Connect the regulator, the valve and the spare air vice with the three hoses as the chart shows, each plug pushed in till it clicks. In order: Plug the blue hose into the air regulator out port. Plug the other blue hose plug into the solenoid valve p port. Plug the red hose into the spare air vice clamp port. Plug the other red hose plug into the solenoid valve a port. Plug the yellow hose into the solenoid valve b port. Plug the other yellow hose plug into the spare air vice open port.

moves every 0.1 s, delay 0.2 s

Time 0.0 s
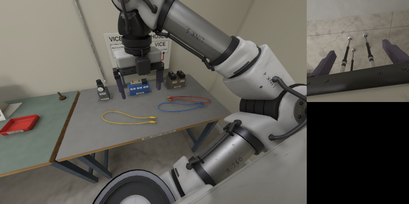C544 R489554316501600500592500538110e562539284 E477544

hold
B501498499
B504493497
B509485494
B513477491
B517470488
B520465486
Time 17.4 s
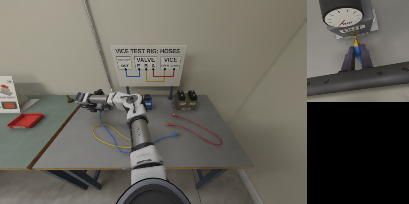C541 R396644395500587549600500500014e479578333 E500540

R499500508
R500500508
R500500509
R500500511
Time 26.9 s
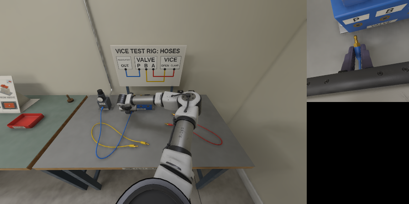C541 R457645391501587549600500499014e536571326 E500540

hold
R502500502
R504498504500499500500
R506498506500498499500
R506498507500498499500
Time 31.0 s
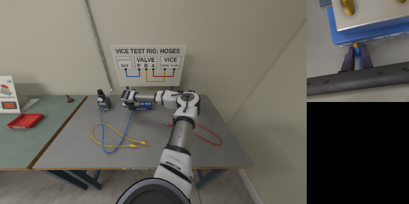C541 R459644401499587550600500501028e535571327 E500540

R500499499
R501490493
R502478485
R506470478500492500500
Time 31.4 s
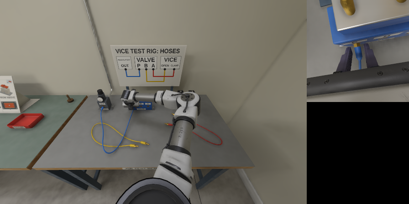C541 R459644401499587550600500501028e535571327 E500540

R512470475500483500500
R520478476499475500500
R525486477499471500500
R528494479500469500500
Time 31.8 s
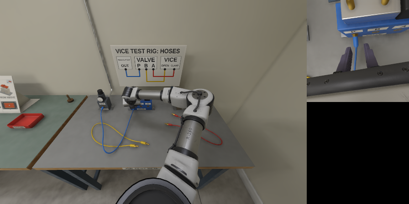C541 R463633392492587549599500516028e543564322 E500540

R530499480500469500500
R529502483500475500500
R525503486500483501500
R516502492500491500500
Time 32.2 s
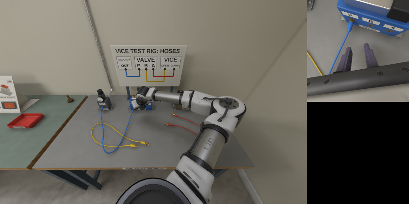C541 R474631383473587542584500554028e560563308 E500540

hold
R501500500
hold
hold
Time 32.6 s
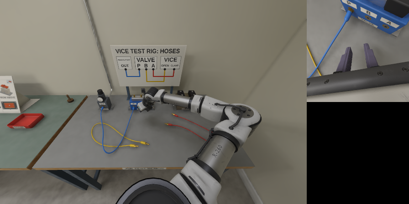C541 R479631380469587538577500564028e567566301 E500540

hold
B500496500
B500491500
B500485500
B500480500
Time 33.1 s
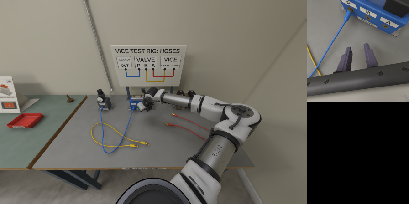C541 R480631380469587538577500564028e567566301 E500540

B500474500
B500470500
B501466499
B501462499
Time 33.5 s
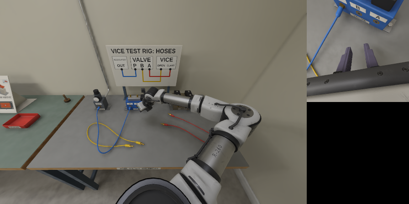C541 R479631380469587538577500563028e567565301 E500540

B501459500
B500456500
B500455500
B500454499
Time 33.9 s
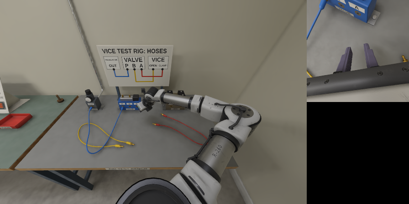C541 R479631380469587538577500563028e565565301 E500540

B500454500
B500454499
B500455500
B501456499
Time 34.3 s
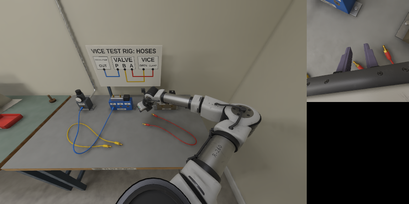C541 R479631380469587538577500563028e565565301 E500540

B501459500
B501462500
B500466500
B500470500
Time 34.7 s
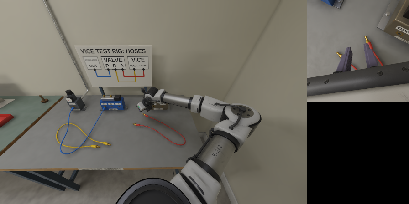C541 R479631380469587538577500563028e565565301 E500540

B500475499
B500480500
B500485500
B500491500
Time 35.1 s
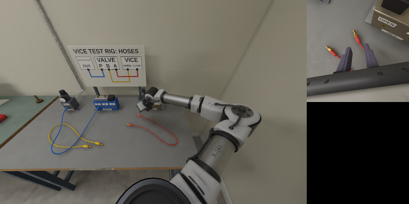C541 R479631380469587538577500563028e566566301 E500540

hold
hold
hold
hold
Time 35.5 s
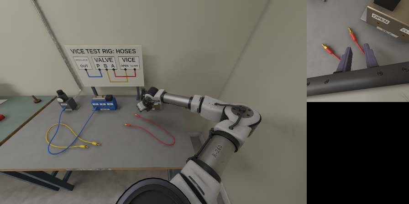C541 R479631380469587538577500563028e567565301 E500540

hold
R494508504500500500505
R487517508
R481525512
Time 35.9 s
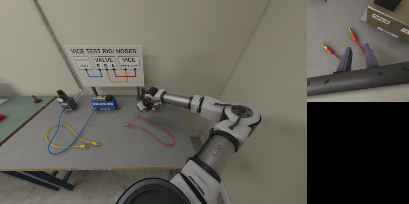C541 R479631381469587538577500563028e567566301 E500540

R479529514
R480531513
R483531511
R489528507501500501500
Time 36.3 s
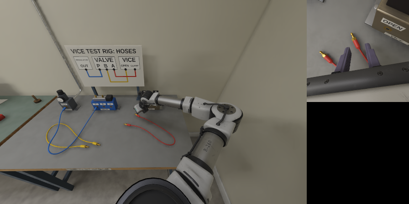C541 R472641385469587538577500564033e562570308 E500540

R494524504
R498518502
R499513501500500500500
hold
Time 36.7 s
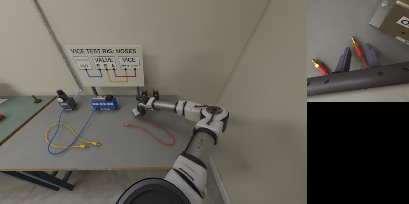C541 R468652388468586539577500564033e557577313 E500540

hold
R500500500500500500467
hold
hold
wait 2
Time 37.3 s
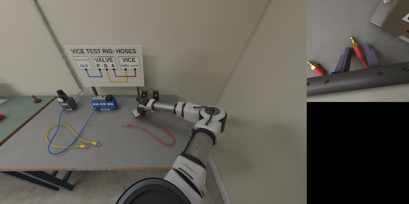C541 R468655388468587539577500564033e557579314 E500540

hold
hold
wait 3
R503487500
R507474500500502500500
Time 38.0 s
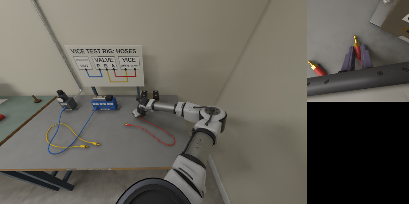C541 R468655388468587539577500564014e557579314 E500540

R516463499500509500500
R526463497500517500500
R538470493499524500500
R546481491499527500500
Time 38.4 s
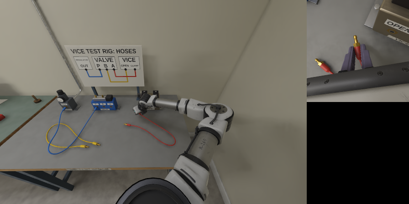C541 R472644388471586541582500557014e559574312 E500540

R550493490499529499500
R550500492500528499500e516494480
R546509500499525499500e511504488
R538516510499520500500e506511496
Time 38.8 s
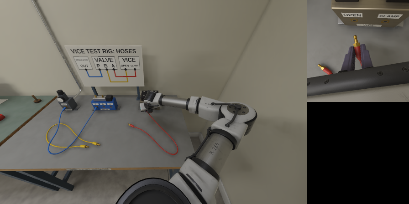C541 R490637384489587548597500523014e566565303 E500540

R523519517500512500500e498510505
R509517518e494509509
R501509512e495506507
R499503505e498503503
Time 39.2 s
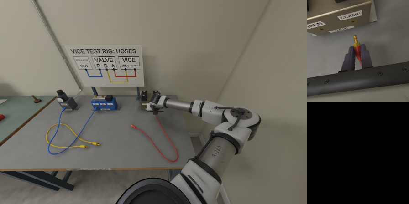C541 R503643388500587549600500500014e568568300 E500540

Re501503500
hold
hold
hold
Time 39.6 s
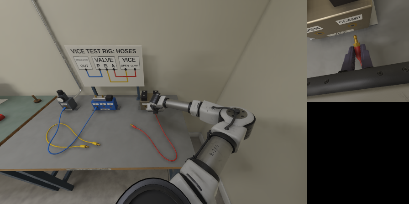C541 R503645390500587549600500500014e567570302 E500540

R497498496499500500500
R494497493
R495497494499501500500
hold
hold
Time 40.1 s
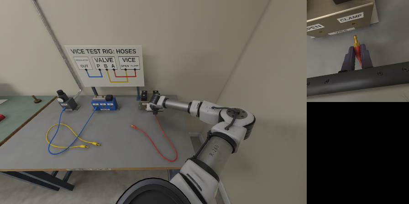C541 R502645389500587549600500500014e567570302 E500540

hold
R501500505
R502500510501499500500
R503500513
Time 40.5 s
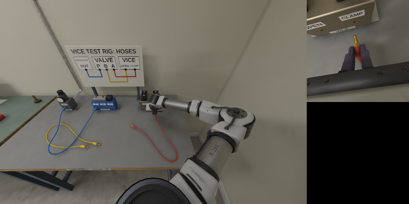C541 R501645389501588548600500499014e567569302 E500540

R503500513501500500500
R502500512
R500500510
R500500509
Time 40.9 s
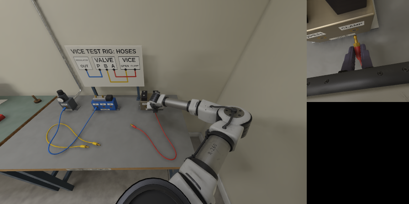C541 R503645394500587549600500500014e566570304 E500540

R500500508
R500500508
R500500507
R500500509
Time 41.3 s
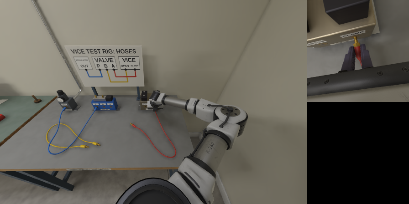C541 R503645397500587549600500499014e564571306 E500540

R500500510
R500500510
R500500510
R500500513
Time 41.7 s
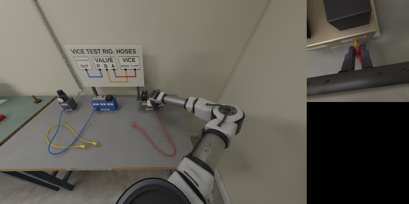C541 R503645399500587549600500499014e563571307 E500540

R500501514
R500501511
hold
hold
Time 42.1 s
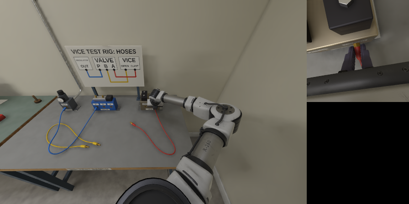C541 R503645401501588547600500499014e562571309 E500540

hold
hold
R500501510
R500501506
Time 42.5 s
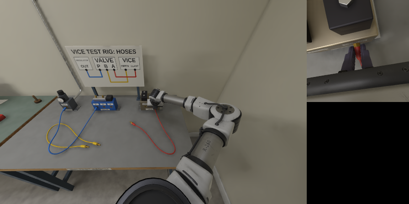C540 R503645401501588547600500499014e562571309 E500540

R500501502
R500501500
R500501499
R500501498
hold
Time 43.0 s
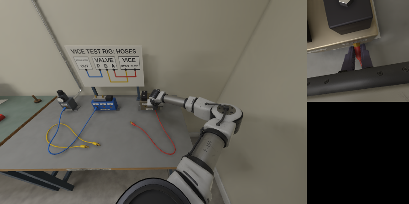C541 R503645400500587549600500499014e562571308 E500540

hold
R500500500500500500500
hold
hold
hold
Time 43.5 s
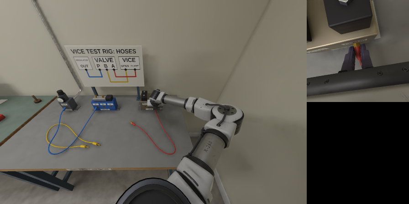C541 R503645401500587550600500500014e563571307 E500540

R500500499500500500514
hold
hold
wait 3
R500499500
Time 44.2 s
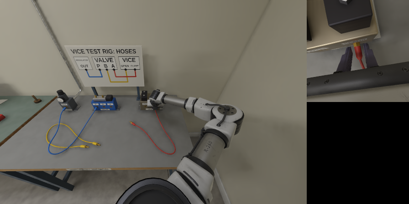C541 R503645400500587550600500500028e563571307 E500540

R500491494
R499480486
R493471476500495500500
R484469468500488500500
R475476465500480500500
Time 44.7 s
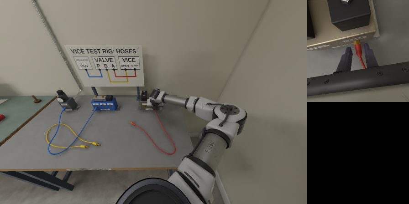C541 R502640397500587550600500500028e565566304 E500540

R468486466500474500500
R464495467499471500500
R463499468499471501500
R462502468500471501500
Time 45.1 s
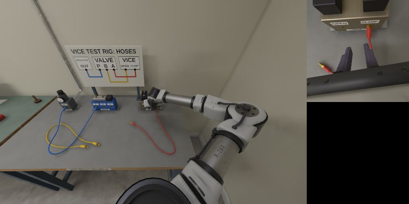C541 R494632385489587549597499523028e568562299 E500540

R463505468500471501500
R463509469500472500500
R465512471500474500500
R474517478500481500500
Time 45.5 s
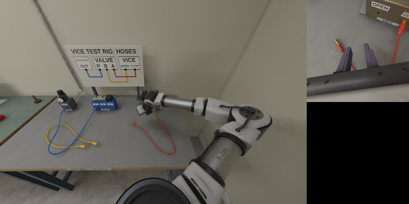C541 R479632372470587540580500560028e570564298 E500540

R486520487500489500500e498516506
R495516495e500513503
hold
hold
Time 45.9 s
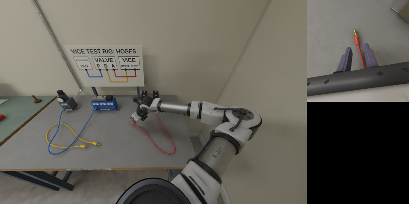C541 R468639363460587531560500580028e568570301 E500540

hold
R500500500
hold
R495506503
R490514507
R485521511
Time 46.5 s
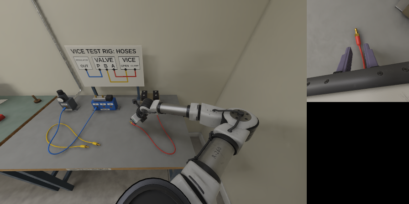C541 R468640363460587530560500580028e568570301 E500540

R484524512499500500500
R487524509
R492522506
R497518503
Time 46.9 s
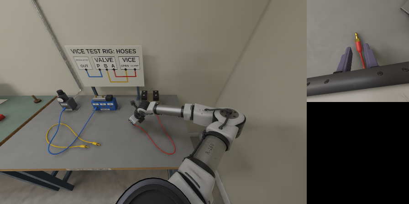C541 R463647366460587530560500580028e564575307 E500540

R499513501
R500507500
R500502500
hold
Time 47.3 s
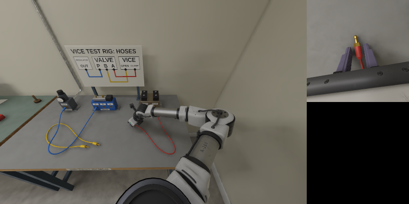C541 R461654368460587530560501580028e561579310 E500540

R500501500500500500472
hold
hold
hold
hold
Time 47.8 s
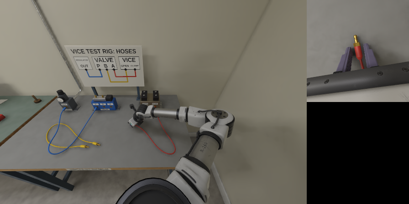C541 R461655368460587530560501580026e561579310 E500540

hold
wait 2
R496486502
R490471504500502500500
R478458506500508500500
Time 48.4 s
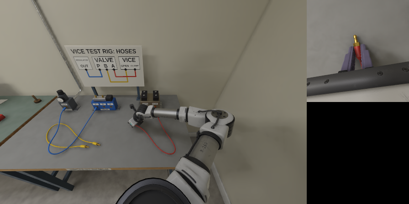C541 R461655368460587530561501580014e561579310 E500540

R467458507500516500500
R454466509500524500500
R446477511500529500500
R441489510500531500500e430495538
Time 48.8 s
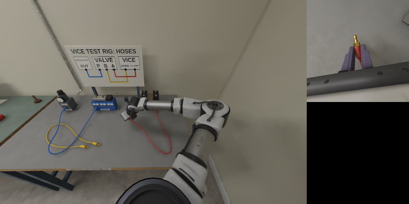C541 R451639371465587535572500570014e555571314 E500540

R440496510500532500500e423500534
R440502512500532500500e418505528
R443506516500531500500
R452513522500526500500
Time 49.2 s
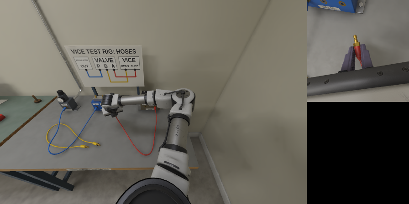C541 R428635375483587546594500534014e530568329 E500540

R465520528500519500500
R482522529500510500500
R494519525500504500500
R501511516
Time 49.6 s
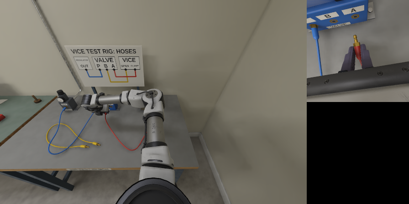C541 R410641384499587549600500502014e500573335 E500540

R501505507
hold
hold
hold
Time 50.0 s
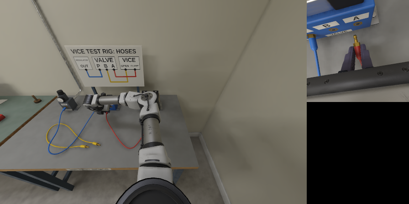C541 R410645390500587549600500500014e495576335 E500540

R503499503
R506499506
R508499509500501500500
R507500510
R504500510
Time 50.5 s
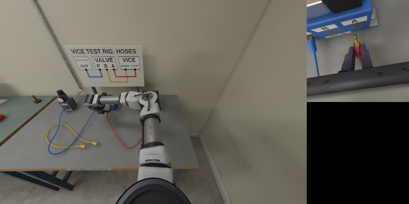C541 R411645391500587549600500500014e496576335 E500540

R501500509
R500500507501500500500
R500500507
R500500507
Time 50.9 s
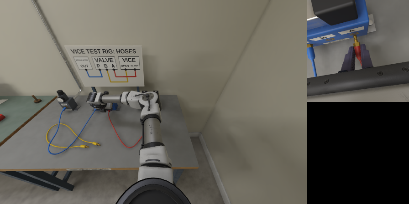C541 R413644395500587549600500500014e496577335 E500540

R500500508
R500500508
R500500510
R500500510
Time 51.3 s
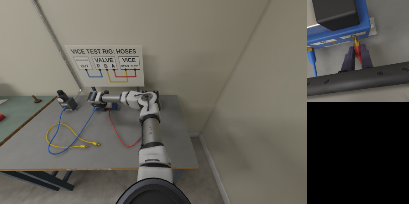C541 R412644398500587549600500500014e495577335 E500540

R500500510
R500500512501500500500
R501500514
R501500513
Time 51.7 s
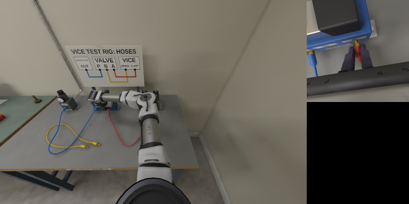C541 R412644400501588548600500499014e493578335 E500540

hold
hold
R501500506
R501501503
R501501500
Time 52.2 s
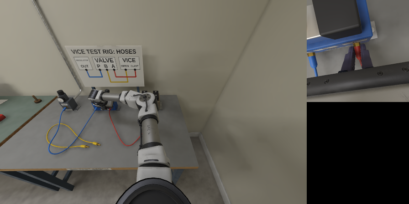C541 R412644401501588547600500499014e493578335 E500540

R501500499
hold
R501500499
hold
